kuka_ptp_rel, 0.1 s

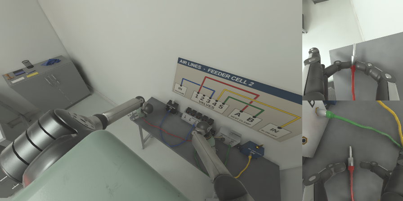R joints 35 -7 -54 40 57 -88 150, 578 -154 17, 8 -55 -83, -95 -29 11, 30, tips 0 -24 129, 23 103 129, 0 23 131, -23 102 129. L joints 15 37 -23 83 -65 -84 -119, 488 456 36, 10 54 -83, 94 -32 -9, 7, tips 0 15 129, 23 -86 142, 0 -10 131, -23 -79 145. Torso joints 941. Base. Camera 119 48 806, 54 40 -74, 59 -81 0

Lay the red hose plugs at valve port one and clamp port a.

R: PTP_REL {A1 -0.20, A2 -0.44, A3 0.68, A4 -0.83, A5 -0.76, A6 1.01, A7 0.66}
R: GRIP(29.9)
L: PTP_REL {A1 -0.04, A2 -0.03, A3 0.06, A4 0.05, A5 -0.05, A6 -0.06, A7 0.02}
L: GRIP(0.0)
